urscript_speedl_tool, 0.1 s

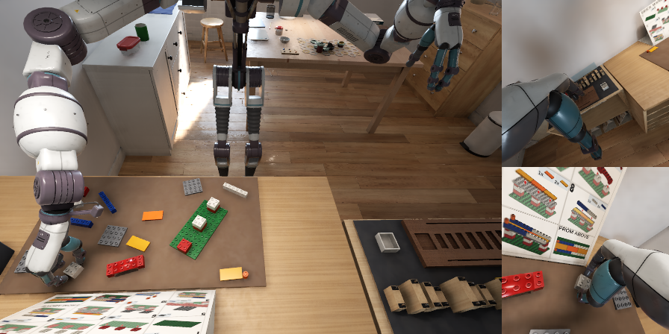R -454 714 238, 0 100 0, -40 0 -92, 20, tips 21 30 153, 22 86 155, 9 54 93. L 552 336 721, 0 100 0, -6 0 100, 119, tips 21 13 152, 30 -130 154, 6 -130 154. Base. Camera 748, 4 74 67, 100 -6 0

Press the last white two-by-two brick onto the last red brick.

speedl(in_tool([0.000, 0.000, 0.000, 0.00, 0.00, 0.00]), a=5) # right
rq_move(213) # right
set_thumb([0.000, 0.000, 0.000]) # right
set_index([0.000, 0.000, 0.000]) # right
set_middle([0.000, 0.000, 0.000]) # right
speedl(in_tool([0.000, 0.000, 0.000, 0.00, 0.00, 0.00]), a=5) # left
rq_move(0) # left
set_thumb([0.000, 0.000, 0.000]) # left
set_index([0.000, 0.000, 0.000]) # left
set_middle([0.000, 0.000, 0.000]) # left
set_base([0.000, 0.000, 0.00])
